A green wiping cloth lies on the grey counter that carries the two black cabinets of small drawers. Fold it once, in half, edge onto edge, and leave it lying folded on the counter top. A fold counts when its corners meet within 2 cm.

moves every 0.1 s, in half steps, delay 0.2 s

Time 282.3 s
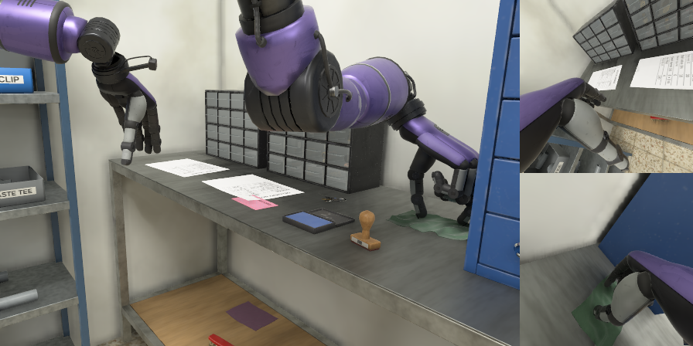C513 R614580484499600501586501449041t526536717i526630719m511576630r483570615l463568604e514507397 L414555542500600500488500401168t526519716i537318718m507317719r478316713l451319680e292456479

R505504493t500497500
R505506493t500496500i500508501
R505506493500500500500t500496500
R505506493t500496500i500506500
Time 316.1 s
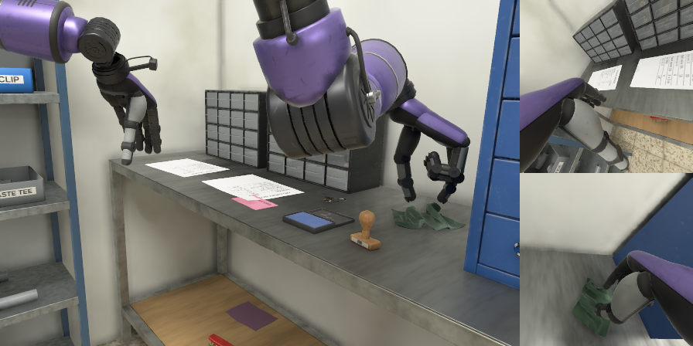C513 R605568488500600501599500488031t526542717i527622719m511576630r482570616l463568604e520511377 L414555542500600500488500401168t526519716i537318718m507317719r478316713l451319680e292456479

R490500499t500494500i500506500
hold
R494498499
hold
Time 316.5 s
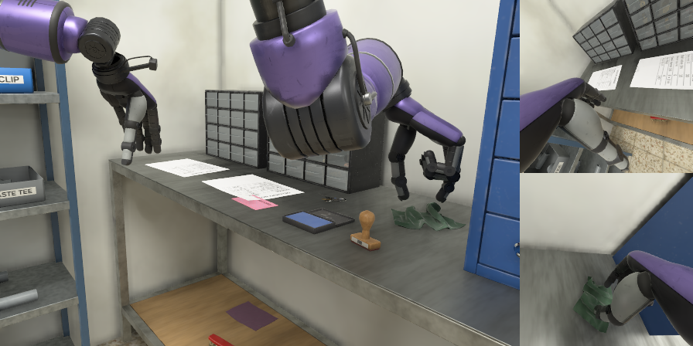C513 R602568488500600500599500488041t526535717i527629719m510576630r482570616l463568604e519512377 L414555542500600500488500401168t526519716i537318718m507317719r478316713l451319680e292456479

R498498498i499500500
hold
hold
R501502494500502502500t500498500i500502500
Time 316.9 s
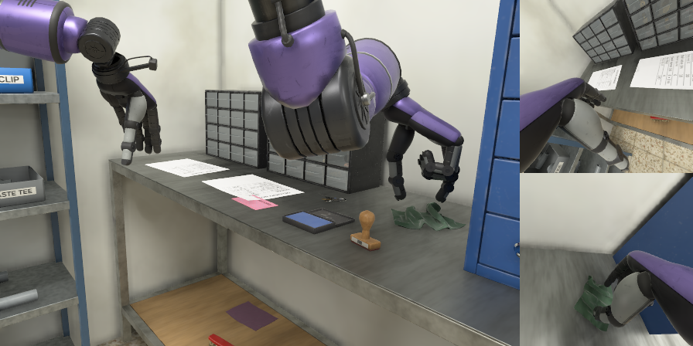C513 R602568488500600500599500488043t526534717i527630719m510576630r482570616l463568604e519512377 L414555542500600500488500401168t526519716i537318718m507317719r478316713l451319680e292456479

R504506488t500497500i500503500
R508510485500502500500t500495500i500504500
R509514481502504500500t500497500
R506514483t500495500i500504500
R504514488500502500500t500498500i500502500
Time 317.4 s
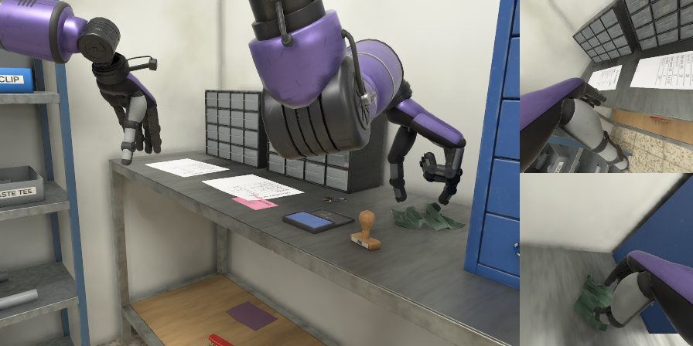C513 R603570486499600500599501487049t526530717i527634719m510576630r482570616l463568604e519512376 L414555542500600500488500401168t526519716i537318718m507317719r478316713l451319680e292456479

R501510494t500495500i500505500
R501506496
R501502496
hold
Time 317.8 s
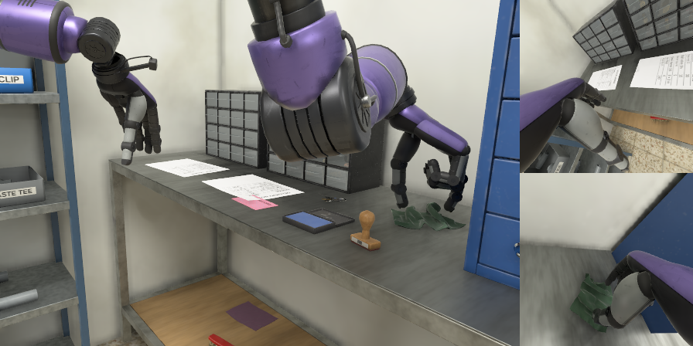C513 R604573485498600500599502485054t526527717i527637719m510576630r482570616l463568604e519512375 L414555542500600500488500401168t526519716i537318718m507317719r478316713l451319680e292456479

hold
hold
R498508500
R498516500
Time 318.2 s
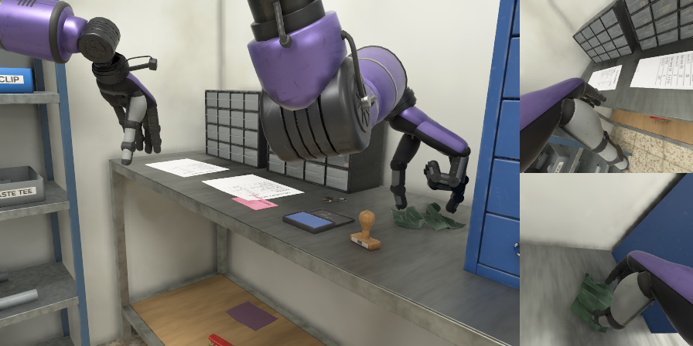C513 R604573484499600500599501485058t526524717i527640719m510576630r482570616l463568604e519512375 L414555542500600500488500401168t526519716i537318718m507317719r478316713l451319680e292456479

R498522498500500498500
R498518498
R498514498
R498510498
